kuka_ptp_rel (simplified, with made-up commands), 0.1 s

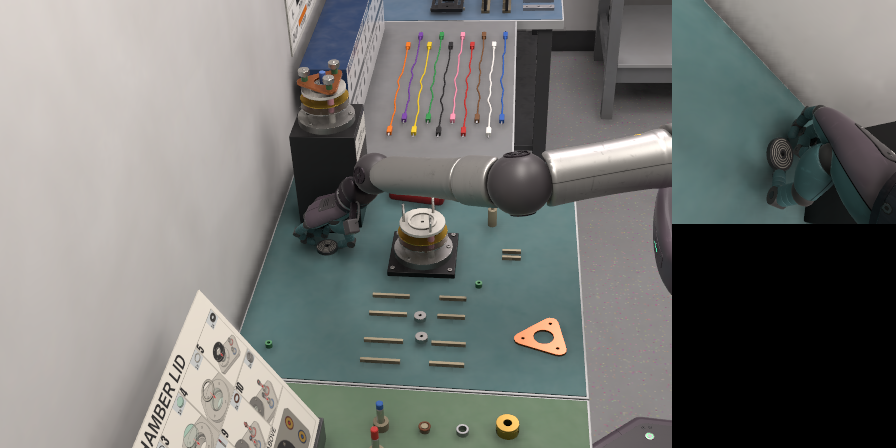R joints -25 89 -66 61 98 34 -51, 768 -56 3, 1 -21 -98, 100 1 1, 29, tips 16 17 107, 16 77 107, 6 44 74, -10 40 66, -22 39 59. Torso joints 759. Base. Camera 308 1378 1180, 23 -77 -60, -97 -23 -8

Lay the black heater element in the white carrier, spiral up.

PTP_REL {A1 0.01, A2 0.01, A3 0.06, A4 0.05, A5 0.07, A6 -0.04, A7 -0.11}
GRIP(28.3)
